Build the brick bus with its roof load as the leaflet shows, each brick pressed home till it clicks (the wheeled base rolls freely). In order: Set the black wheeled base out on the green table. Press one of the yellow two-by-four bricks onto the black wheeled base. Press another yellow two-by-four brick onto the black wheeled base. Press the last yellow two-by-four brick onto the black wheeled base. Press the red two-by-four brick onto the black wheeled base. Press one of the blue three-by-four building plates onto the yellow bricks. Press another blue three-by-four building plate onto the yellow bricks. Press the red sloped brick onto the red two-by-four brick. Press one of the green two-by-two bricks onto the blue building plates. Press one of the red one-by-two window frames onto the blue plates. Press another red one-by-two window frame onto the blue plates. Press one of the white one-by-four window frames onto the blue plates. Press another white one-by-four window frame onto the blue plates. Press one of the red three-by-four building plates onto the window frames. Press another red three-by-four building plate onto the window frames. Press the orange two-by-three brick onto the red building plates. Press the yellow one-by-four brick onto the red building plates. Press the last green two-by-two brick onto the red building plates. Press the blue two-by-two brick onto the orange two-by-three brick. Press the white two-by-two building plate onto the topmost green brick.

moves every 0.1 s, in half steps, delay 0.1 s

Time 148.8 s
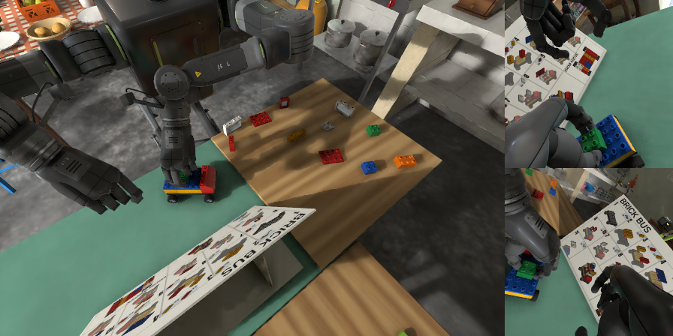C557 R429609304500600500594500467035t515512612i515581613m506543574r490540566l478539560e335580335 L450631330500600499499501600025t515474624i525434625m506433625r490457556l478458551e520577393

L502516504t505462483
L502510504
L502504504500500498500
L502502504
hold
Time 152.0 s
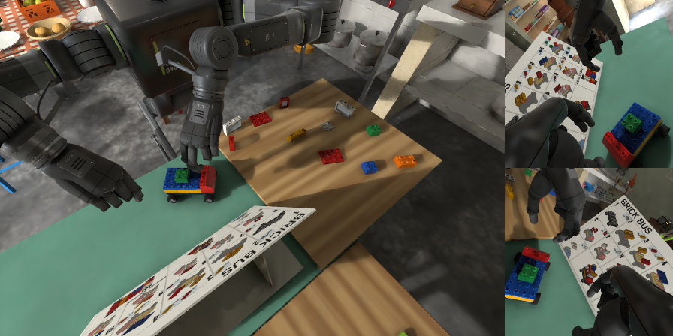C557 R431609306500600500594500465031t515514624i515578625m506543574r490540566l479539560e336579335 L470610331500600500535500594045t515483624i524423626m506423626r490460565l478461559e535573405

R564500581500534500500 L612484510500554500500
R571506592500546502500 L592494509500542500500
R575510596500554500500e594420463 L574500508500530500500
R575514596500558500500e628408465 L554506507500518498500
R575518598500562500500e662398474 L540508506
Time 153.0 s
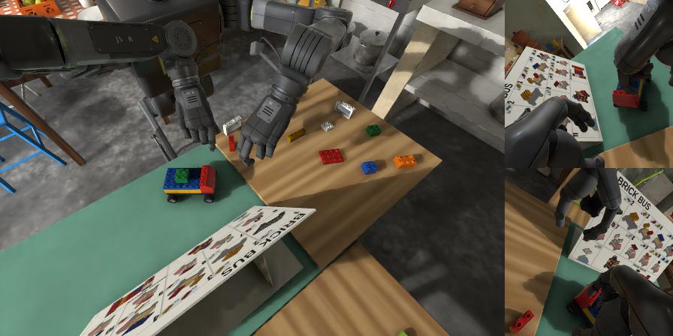C557 R471620354499600500525500403033t515513624i515580625m506543574r490540566l479539560e409544331 L499609333500600500569500573044t515483624i524423626m506423626r490460566l478461559e546584417

R547546563500532500500
R532542544502518498500
R521534529502508498500
R511522517
hold
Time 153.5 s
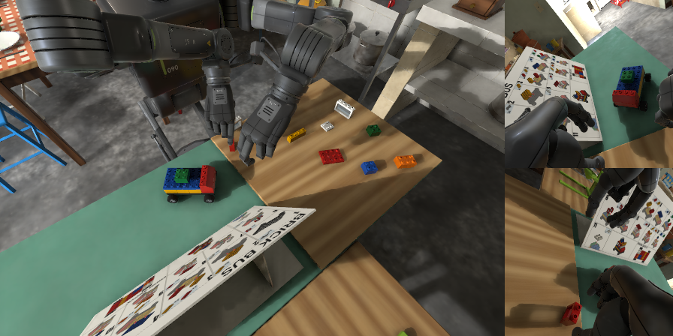C557 R479631365500600500509500400033t515513624i515580625m506543574r490540566l479539560e430548338 L499609333500600500569500573044t515483624i524423626m506423626r490460566l478461559e546583417

R498500502
hold
L498498502
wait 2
R498498500 L496498500
hold
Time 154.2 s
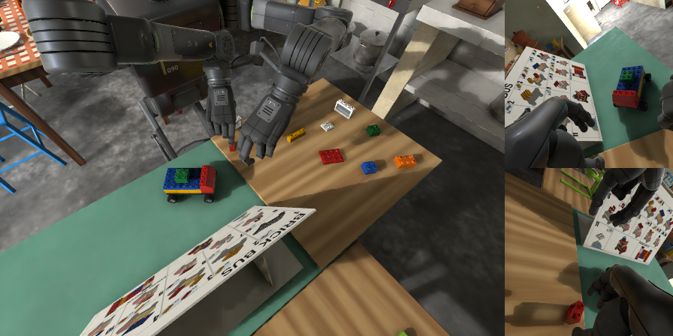C557 R479631365500600501509501400033t515513624i515580625m506543574r490540566l479539560e430548338 L499609333500600500569500573044t515483624i524423626m506423626r490460566l478461559e546583417

hold
R498498500
hold
hold
R498514500498500500500
R498530498
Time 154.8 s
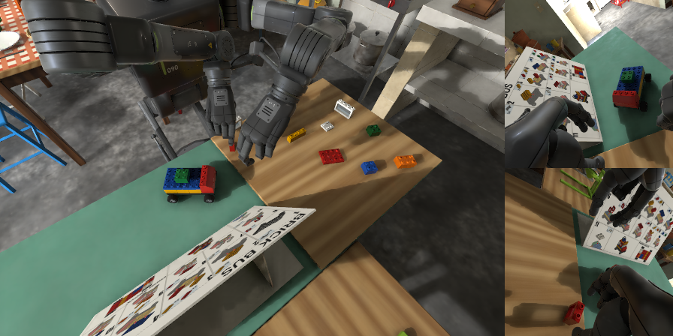C557 R479632364500600500509500400033t515513624i515580625m506543574r490540566l479539560e430549338 L498609333500600500569500573044t515483624i524423626m506423626r490460566l478461559e546583416

R498536498
R498530500
R498516500
R498506502
hold
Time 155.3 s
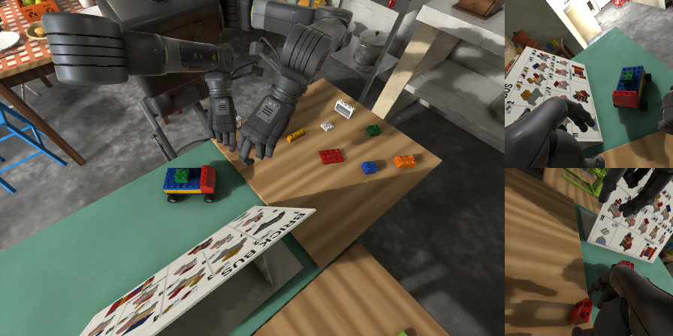C557 R479638364500600500509500400033t515513624i515580625m506543574r490540566l479539560e433552337 L498609333500600500569500573044t515483624i524423626m506423626r490460566l478461559e546583416

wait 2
Rt500506500i500494500
Rt500512500i500489500
Rt500512500i500488500
Rt500511500i500488500
R500500500t500510500i500489500
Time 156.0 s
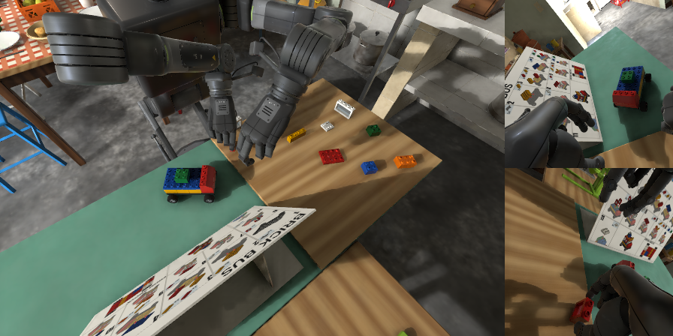C557 R479638364500600500509500400017t515524625i515570626m506543574r490540566l479539560e433553337 L498609333500600500569500573044t515483624i524423626m506423626r490460566l478461559e546583416

Rt500503499i500495499m500500499
R498500502t501511496i502489496m500500497r500500497l500500498
R498498502t502519494i503481493
R498494502500498500500t502521493i503481493m500500497r500500497l501500497
R498480500t502522493i503480493m500500497r500500497l501501497e490484503
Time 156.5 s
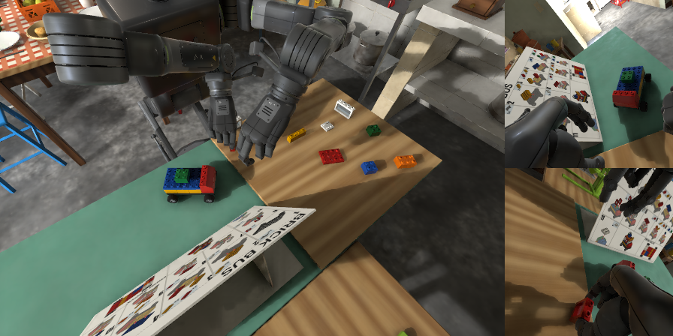C557 R480638364500600500509500400014t515525624i515566625m506544572r490540564l479539558e433553337 L499609333500600500569500573044t515483624i524423626m506423626r490460566l478461559e546583416

R496464498t502522494m500500497r500500497
R493450484500488500500i503479493m500500497r500500497l500500498
R488442463500468500500m500500497r500500497l500500498
R481440441500448500500
R474444423500432500500m500500497r500501497l500501498e343498440
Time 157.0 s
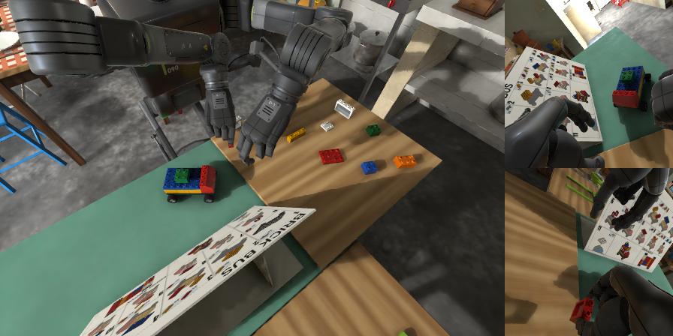C557 R478628359500600500525500403014t515526624i515566625m506544567r490540560l479540554e417547332 L499609333500600500569500573044t515483624i524423626m506423626r490460566l478461559e546584416

R466452414500422500500e319518442 L496498500
R458460418500416500500m500500497l500501498
R454468425500418498500
R449478435498426498500m500501498r500501499l500501499
R449484441498432500500
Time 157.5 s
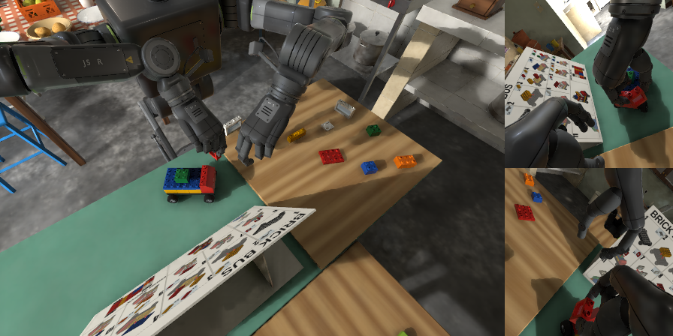C557 R468617338500600501581500441014t515526624i515566625m506544564r490541557l478541552e373558322 L498609333500600500569500573044t515483624i524423626m506423626r490460566l478461559e546583416

R443490445498434502500
R439498449500436500500r499501499
R440510455500444500500e427554516
R448524463498454498500e449544515
R465532478498470500500e469526510
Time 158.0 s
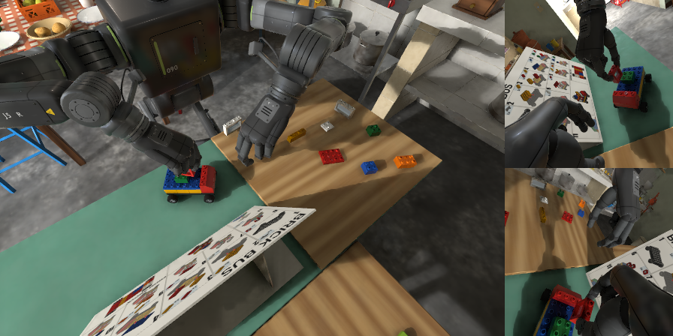C557 R453618325500600500600500491015t515526624i515566625m506545563r490542556l478542551e350573326 L498609333500600500569500573044t515483624i524423626m506423626r490460566l478461559e546583416

R483532489e486518503
R494520498
hold
hold
hold
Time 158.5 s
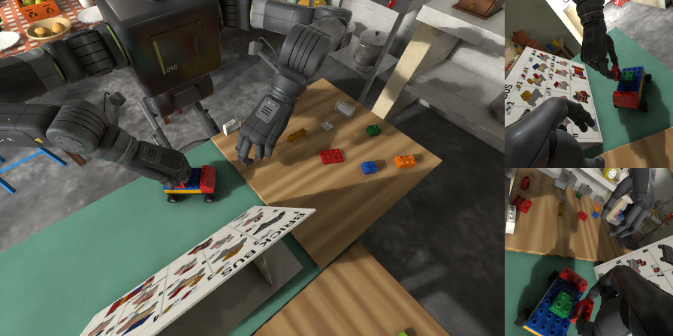C557 R450623322500600500600500501015t515526624i515566625m506545563r490542556l478542551e348575327 L498609333500600500569500573044t515483624i524423626m506423626r490460566l478461559e546583417

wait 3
R504496504500498500500
hold
R502498504
hold
hold
R500500508500502500500
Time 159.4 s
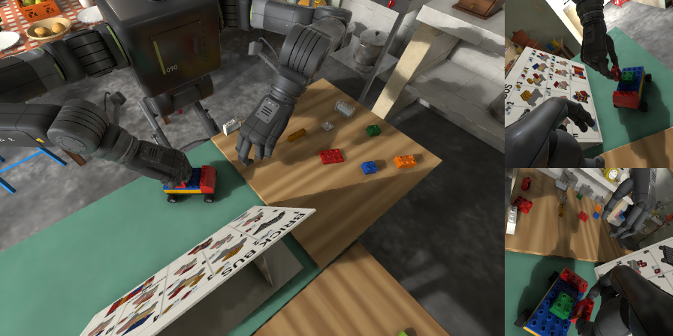C557 R450623322500600500600500501015t515526624i515566625m506545563r490542556l478542551e349575326 L498609333500600500569500573044t515483624i524423626m506423626r490460566l478461559e546583416

R499502512498504502500
R499504510
hold
R500502504
R500502504
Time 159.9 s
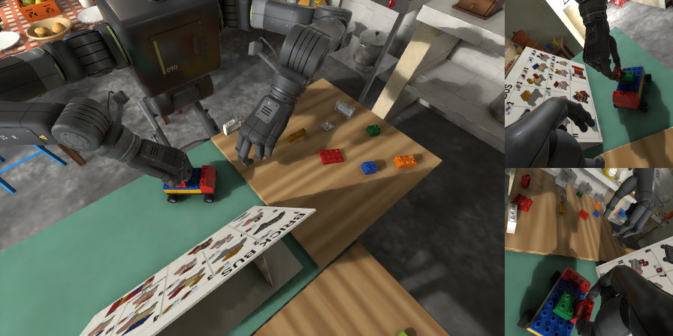C557 R450624324499600499600501500015t515526624i515566625m506545563r490542556l478542551e349575326 L498609333500600500569500573044t515483624i524423626m506423626r490460566l478461559e546583416

R500504504
R502502502
R502504502
R500506502
R500512502
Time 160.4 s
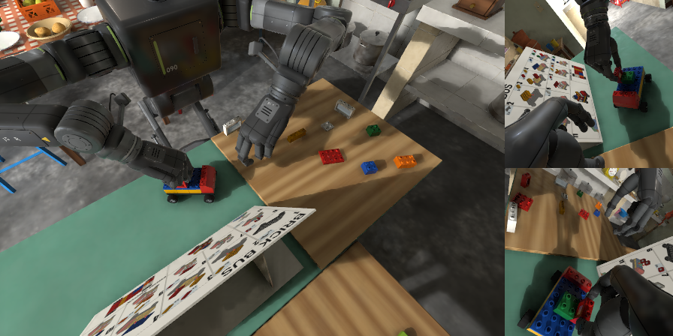C557 R450626324499600499600501500015t515526624i515566625m506545563r490542556l478542551e349575326 L498609333500600500569500573044t515483624i524423626m506423626r490460566l478461559e546583416

R500514502
R500512504
hold
R498502502
R498498502
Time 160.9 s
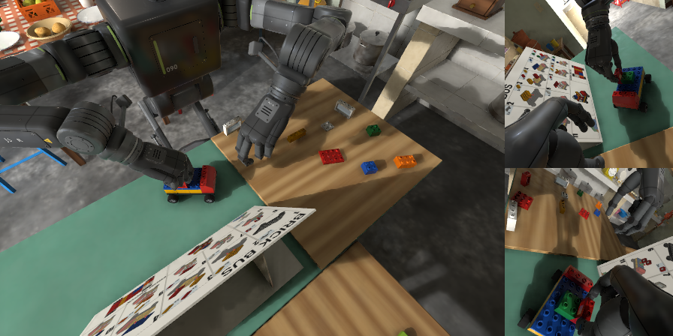C557 R450627324500600499600500500014t515526624i515566625m506545563r490542556l478542551e349576326 L498609333500600500569500573044t515483624i524423626m506423626r490460566l478461559e546583416

hold
hold
hold
Lt500503501i499496501m499504498
Lt500512501i497486501m499518488
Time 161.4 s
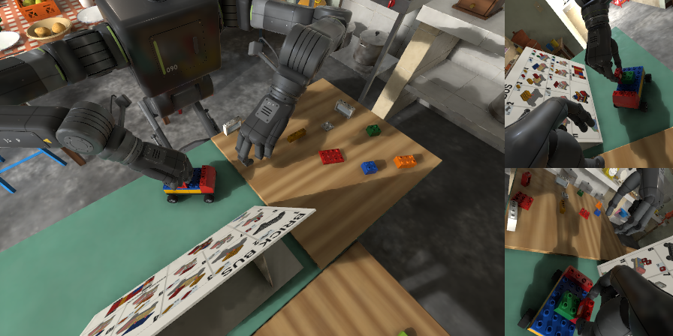C557 R450627324499600499600501500015t515526624i515566625m506545563r490542556l478542551e349576326 L498609333500600500569500573045t515483625i523422626m506424625r490460566l478461559e546583416

Lt500522500i495479500m499531468
Lt500525498i494479498m500528459
Lt500519498i494484497m501515466
hold
Lm501501493
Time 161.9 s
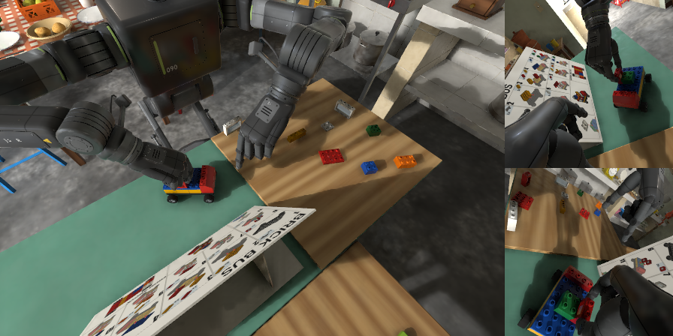C557 R450627324499600499600501500015t515526624i515566625m506545563r490542556l478542551e349576326 L498609333500600500569500573070t515512623i516396624m506457580r490460566l478461559e546583416

Lm500500495
Rt501516496i502484496r500501500 L502498506t500498501i500503501m500499496
R500498502t500506499i501495499r500501500 L509496526500502500500t500492501i500508501
Rt500499500i500501500r500499500 L515494553500506500500t500489501i500512501
Rt500499500i500501500r500499500 L526496581500512500500t500486501i500510500
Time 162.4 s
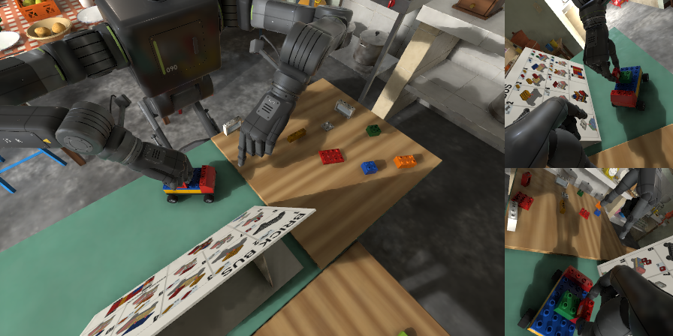C557 R450627324499600499600501500016t515525624i515568625m506545563r490543556l478542551e349576326 L500609338501600500570500572061t515507624i515405627m506456574r490460566l478461559e549584420

Rt500498500i500501500 L533500604500518500500e542514578
R500496504t500498500i500502500 L538506620500524500500t500495499i500506499e543518596
R500492504t500494500i500506500m500500502r500500501l500499501 L539512630502528502500t500497498i500510500e539522606
R500474502t500493500i500507500m500499506r500498503l500499504 L539518632502532502500t500493499i500504500
R500458502t500495500r500499506l500499503 L539524632502534500500t500491500i500504500
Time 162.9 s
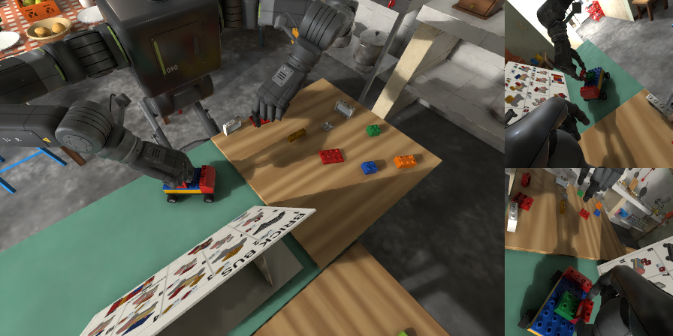C557 R450625324499600499600501500025t515519624i515574625m506544565r490541557l478541552e348576326 L509611368500600500583500555042t515494624i515417626m506456574r490460566l478461559e559589445

R498450498m500500506l501499505 L539530630502534500500t500495500i500503500
R490458491m500500506r500500503l501499504 L537536626502532500500t500496500
R471472474500498500500r500500502l501499504e479500513 L536542620502528500500t501492499i501509499m500500499r500500499
R452482457500496500500m500500503r500500502e469510518 L532546610502526500500t500499500i500501500m500501500r501500500
R435496441502494500500r500500502e459526522 L525546589502520500500m500501500r501500500
